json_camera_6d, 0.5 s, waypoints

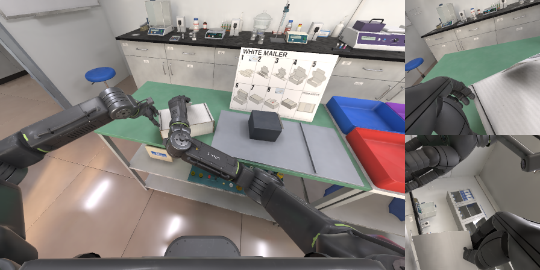R -79 -126 537, 25 -43 86, -43 -85 -30, 0, tips 12 35 104, 17 44 105, 4 40 105, -10 37 102, -23 39 92. L -196 -68 579, 37 54 76, 29 70 -65, 62, tips 14 -2 104, 19 -77 105, 4 -76 105, -11 -77 102, -23 -77 91. Base. Head 0 48. Camera 1270, 0 -67 -74
{"right": {"position": [-0.079, -0.126, 0.537], "rotation": [-0.865, 0.297, 0.404, -0.432, -0.851, -0.298], "gripper": 0.000, "thumb": [0.012, 0.035, 0.104], "index": [0.017, 0.044, 0.105], "middle": [0.004, 0.040, 0.105], "ring": [-0.010, 0.037, 0.102], "little": [-0.023, 0.039, 0.092]}, "left": {"position": [-0.196, -0.068, 0.579], "rotation": [0.884, -0.457, -0.103, 0.289, 0.705, -0.648], "gripper": 0.062, "thumb": [0.014, -0.002, 0.104], "index": [0.019, -0.077, 0.105], "middle": [0.004, -0.076, 0.105], "ring": [-0.011, -0.077, 0.102], "little": [-0.023, -0.077, 0.091]}, "base": [0.000, 0.000, 0.000], "head": [-0.001, 0.839]}

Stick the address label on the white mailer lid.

{"right": {"position": [-0.078, -0.117, 0.546], "rotation": [-0.862, 0.309, 0.402, -0.446, -0.839, -0.312], "gripper": 0.000, "thumb": [0.010, 0.039, 0.102], "index": [0.018, 0.042, 0.104], "middle": [0.004, 0.036, 0.103], "ring": [-0.010, 0.037, 0.102], "little": [-0.023, 0.039, 0.092]}, "left": {"position": [-0.193, -0.059, 0.589], "rotation": [0.886, -0.455, -0.092, 0.289, 0.696, -0.657], "gripper": 0.060, "thumb": [0.012, -0.003, 0.104], "index": [0.018, -0.075, 0.106], "middle": [0.004, -0.076, 0.105], "ring": [-0.011, -0.076, 0.102], "little": [-0.023, -0.078, 0.091]}, "base": [0.000, 0.000, 0.000], "head": [-0.003, 0.839]}
